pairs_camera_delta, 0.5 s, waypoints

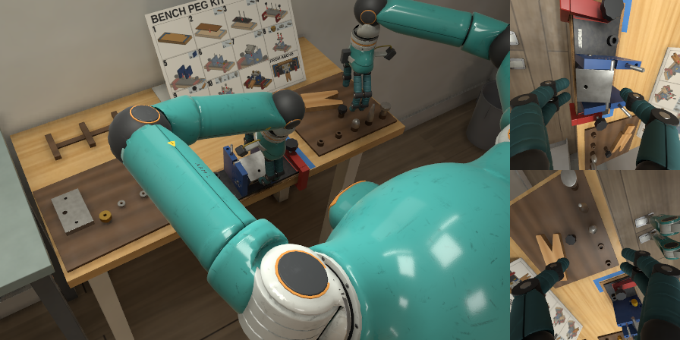R 244 -192 1227, -2 66 75, 17 75 -64, 76, tips 0 -47 146, 12 46 147, -12 46 147. L 6 -22 1118, -22 39 89, -47 -85 26, 74, tips 0 46 145, 12 -45 147, -12 -45 147. Base. Camera 934, 3 -66 -75

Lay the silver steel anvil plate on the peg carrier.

R: position x=+0 y=+0 z=+0 grip=-1 thumb thumb_x=+0 thumb_y=+0 thumb_z=+0 index index_x=+0 index_y=+0 index_z=+0 | L: position x=-88 y=-12 z=-59 rotation rx=-0.1 ry=-6.9 rz=-18.9 grip=+1 thumb thumb_x=+0 thumb_y=+0 thumb_z=+0 index index_x=+0 index_y=+0 index_z=+0 middle middle_x=+0 middle_y=+0 middle_z=+0 | base forward=+0 left=+0 turn_left=+0.0
